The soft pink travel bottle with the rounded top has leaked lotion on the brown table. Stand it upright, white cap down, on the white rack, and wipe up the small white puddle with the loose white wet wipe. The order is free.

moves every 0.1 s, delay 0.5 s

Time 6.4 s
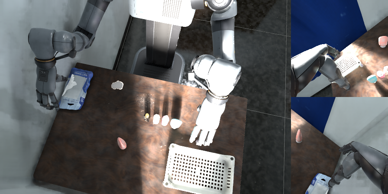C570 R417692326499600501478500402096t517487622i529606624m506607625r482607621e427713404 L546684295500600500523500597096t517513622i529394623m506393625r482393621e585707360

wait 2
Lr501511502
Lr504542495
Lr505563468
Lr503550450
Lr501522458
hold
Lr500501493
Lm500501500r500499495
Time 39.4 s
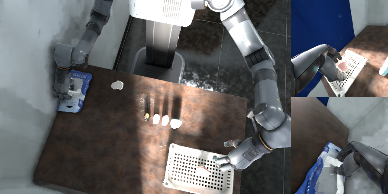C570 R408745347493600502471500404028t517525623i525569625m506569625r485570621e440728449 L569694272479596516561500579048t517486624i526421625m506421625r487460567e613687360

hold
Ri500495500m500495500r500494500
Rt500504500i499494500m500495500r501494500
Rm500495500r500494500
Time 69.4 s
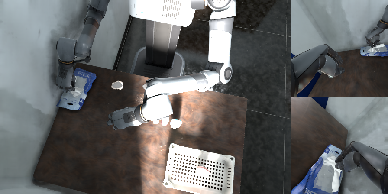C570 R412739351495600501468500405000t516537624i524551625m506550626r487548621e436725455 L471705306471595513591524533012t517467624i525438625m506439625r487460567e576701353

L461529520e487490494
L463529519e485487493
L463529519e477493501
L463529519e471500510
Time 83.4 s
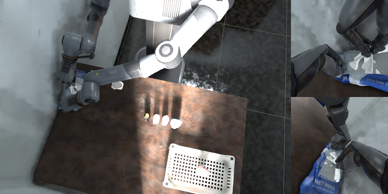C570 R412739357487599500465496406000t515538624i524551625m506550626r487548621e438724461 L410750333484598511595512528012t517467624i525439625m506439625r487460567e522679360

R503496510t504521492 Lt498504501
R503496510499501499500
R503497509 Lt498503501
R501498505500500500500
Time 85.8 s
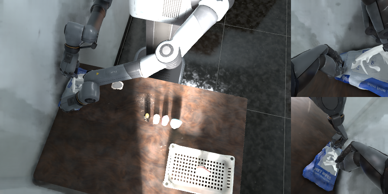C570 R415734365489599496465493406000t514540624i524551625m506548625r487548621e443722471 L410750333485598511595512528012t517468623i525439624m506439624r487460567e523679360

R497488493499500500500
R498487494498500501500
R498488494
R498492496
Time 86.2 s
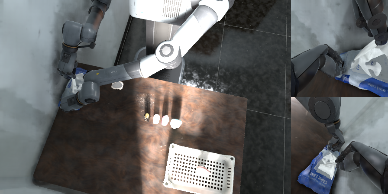C570 R414729362488599494466490407000t514540624i524551625m506548625r487548621e440723466 L410750333485598511595512528012t517468623i525439624m506439624r487460567e523679360

Lm500500501
R500498500
Lt497503501
hold
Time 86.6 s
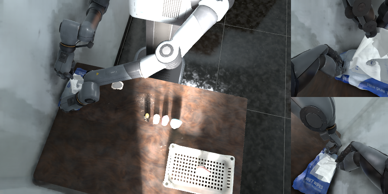C570 R413725359488599492466488407000t514540624i524551625m506548625r487548621e438724463 L410750333485598511595512528012t517467623i525439624m506439624r487460567e523679360

hold
Li500500501
hold
Lt498502500
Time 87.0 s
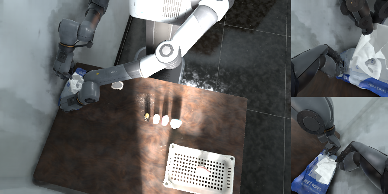C570 R413723359488599492466488407000t514540624i524551625m506548625r487548621e437724461 L410750333485598511595512528012t517467623i525439624m506439625r487460567e523679360

hold
Lt498501500
hold
Lt498500500
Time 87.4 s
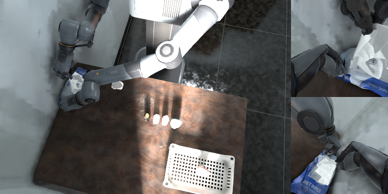C570 R413723359488599492466488407000t514540624i524551625m506548625r487548621e437724461 L410750334485598511595512528013t516468624i525439625m506439625r487460567e523679360

Li500500499
Lt498499500
hold
hold
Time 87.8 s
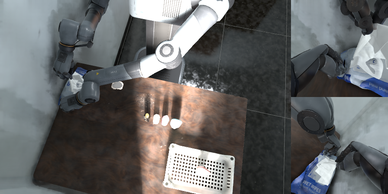C570 R413723359488599492466488407000t514540624i524551625m506548625r487548621e437724461 L410750333485598511595512528014t517469624i525439625m506439625r487460567e523679360

hold
Lt498499499
hold
hold
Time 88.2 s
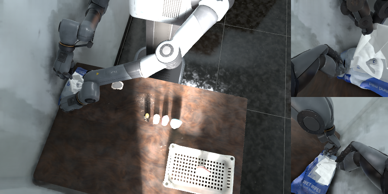C570 R413723359488599492466488407000t514540624i524551625m506548625r487548621e437724461 L411750333485598511595512528013t517468624i525439624m506439625r487460567e523679360

hold
hold
hold
hold
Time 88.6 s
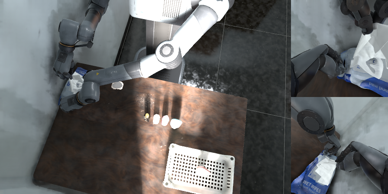C570 R413723359488599492466488407000t514540624i524551625m506548625r487548621e437724461 L411750333485598511595512528012t517467623i525439624m506439625r487460567e523679360

hold
Lt499500501
hold
Li500500501
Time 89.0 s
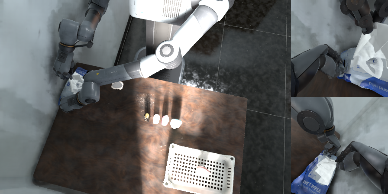C570 R413723359488599492466488407000t514540624i524551625m506548625r487548621e437724461 L411750333485598511595512528012t516467623i525439624m506439625r487460567e523679360

hold
hold
hold
hold
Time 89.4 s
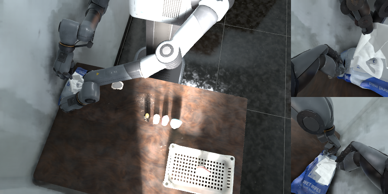C570 R413723359488599492466488407000t514540624i524551625m506548625r487548621e437724461 L411750333485598511595512528013t517468624i525439624m506439625r487460567e523679360

hold
hold
Lt498499499i500500499
hold
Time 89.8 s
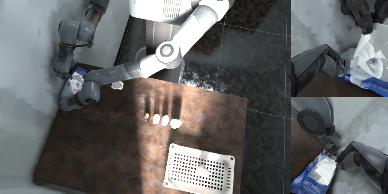C570 R413723359488599492466488407000t514540624i524551625m506548625r487548621e437724461 L411750333485598511595512528012t517468624i525439625m506439625r487460567e523679360

hold
Lt498500500
hold
hold
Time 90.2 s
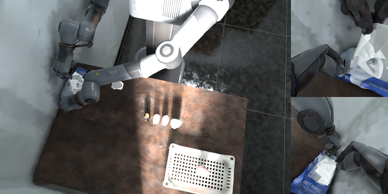C570 R413723359488599492466488407000t514540624i524551625m506548625r487548621e437724461 L411750333485598511595512528012t517467624i525439625m506439625r487460567e523679360

hold
hold
hold
Li500499500
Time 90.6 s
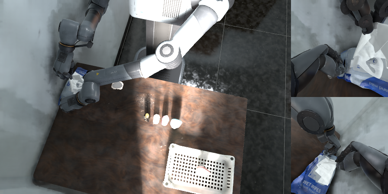C570 R413723359488599492466488407000t514540624i524551625m506548625r487548621e437724461 L411750333485598511595512528012t517467623i525439624m506439625r487460567e523679360

hold
hold
Li500500501
hold
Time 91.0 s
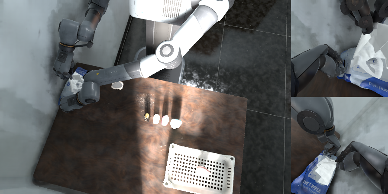C570 R413723359488599492466488407000t514540624i524551625m506548625r487548621e437724461 L411750333485598511595512528012t517467623i525439624m506439625r487460567e523679360

Lt498501501
hold
L500504499
hold
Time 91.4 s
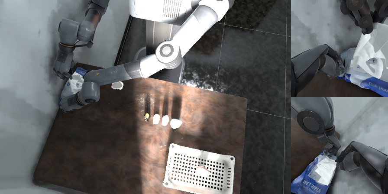C570 R413723359488599492466488407000t514540624i524551625m506548625r487548621e437724461 L411750333485598511595512528012t517467623i525438624m506439625r487460567e523679360

hold
hold
Lt498500499i500500499
hold
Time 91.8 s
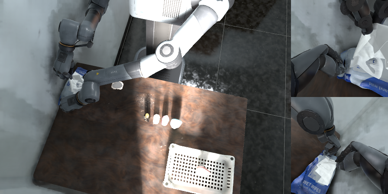C570 R413723359488599492466488407000t514540624i524551625m506548625r487548621e437724461 L410750334485598511595512528012t517467624i525439625m506439625r487460567e523679360

hold
hold
Lt497501500
hold
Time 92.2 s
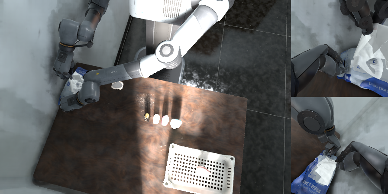C570 R413723359488599492466488407000t514540624i524551625m506548625r487548621e437724461 L410750334485598511595512528012t517468624i525439625m506439625r487460567e523679360

hold
hold
hold
Lm500500499
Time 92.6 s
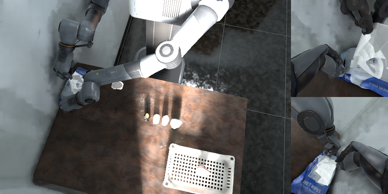C570 R413723359488599492466488407000t514540624i524551625m506548625r487548621e437724461 L410750333485598511595512528012t517467623i525439624m506439625r487460567e523679360

Li500501501
Lt497500500
Lm500500501
hold
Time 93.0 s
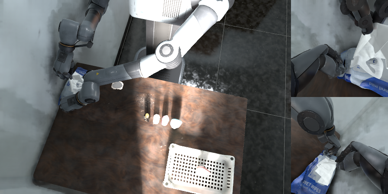C570 R413723359488599492466488407000t514540624i524551625m506548625r487548621e437724461 L410750333485598511595512528013t517468623i525439624m506439625r487460567e523679360

hold
Lt497500501
Li500499500
hold
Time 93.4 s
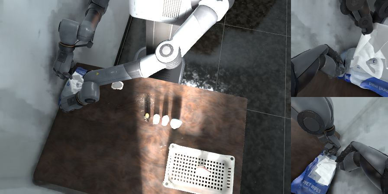C570 R413723359488599492466488407000t514540624i524551625m506548625r487548621e437724461 L410750333485598511595512528012t517468623i525439625m506439624r487460567e523679360

hold
hold
hold
Li500500499
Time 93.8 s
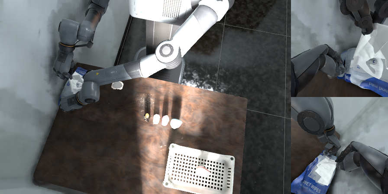C570 R413723359488599492466488407000t514540624i524551625m506548625r487548621e437724461 L410750334485598511595512528012t517467624i525440625m506439625r487460567e523679360

Lt498501499
hold
Li500499500
Lt498502500
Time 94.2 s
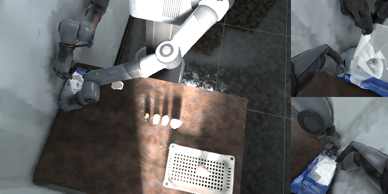C570 R413723359488599492466488407000t514540624i524551625m506548625r487548621e437724461 L410750334485598511595512528012t517467624i525439625m506439625r487460567e523679360

hold
Lm500500499
hold
Li500500501
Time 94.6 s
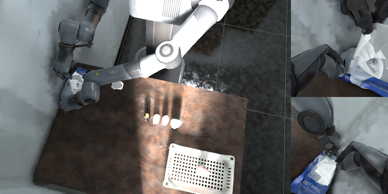C570 R413723359488599492466488407000t514540624i524551625m506548625r487548621e437724461 L410750333485598511595512528012t517467623i525439624m506439625r487460567e523679360

hold
hold
hold
Lt497501501m500500501
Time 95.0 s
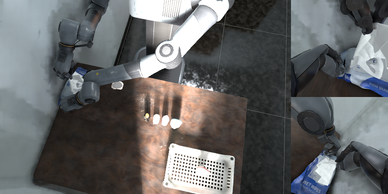C570 R413723359488599492466488407000t514540624i524551625m506548625r487548621e437724461 L410750333485598511595512528012t517468623i525438624m506439624r487460567e523679360

hold
hold
hold
hold
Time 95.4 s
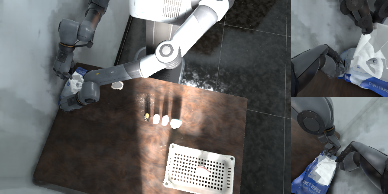C570 R413723359488599492466488407000t514540624i524551625m506548625r487548621e437724461 L410750333485598511595512528012t517468623i525439625m506439624r487460567e523679360

hold
Lt497500500i500500499
hold
hold
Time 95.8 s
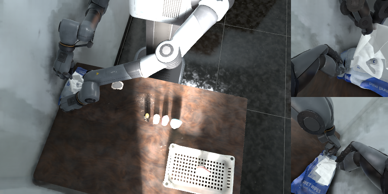C570 R413723359488599492466488407000t514540624i524551625m506548625r487548621e437724461 L410750334485598511595512528012t517468624i525439625m506439625r487460567e523679360

hold
hold
hold
Li500500501
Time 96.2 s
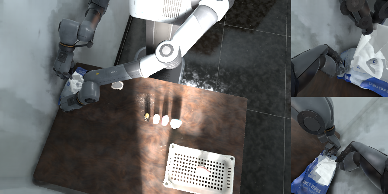C570 R413723359488599492466488407000t514540624i524551625m506548625r487548621e437724461 L410750334485598511595512528012t517467624i525439624m506439625r487460567e523679360

hold
Lt497501499
R500500501t505521491i499486494
R500501502501500499500t505522491m500493496
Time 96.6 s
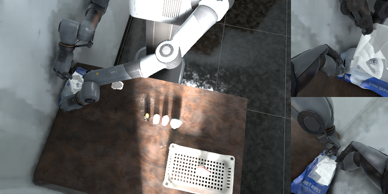C570 R413723359488599492466488407000t514540624i524551625m506548625r487548621e437724461 L410750333485598511595512528012t517467624i525439624m506439625r487460567e523679360

Lt498502500
hold
R500500500 L500500500500500500500
hold
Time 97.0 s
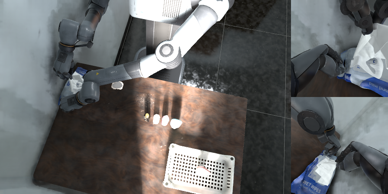C570 R413723359488599492466488407000t514541623i524551625m506548625r487548621e437724462 L410750333485598511595512528012t517467623i525439625m506439625r487460567e523679360

Lt499501501
L500501500
Li500500499
R500499500
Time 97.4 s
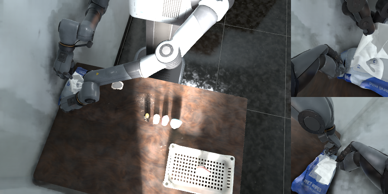C570 R413724359488599493466489407000t514541623i524552625m506549626r487548621e437724462 L410750333485598511595512528012t516468623i525439625m506439625r487460567e523679360

hold
Lt500499500
hold
Lt501500500
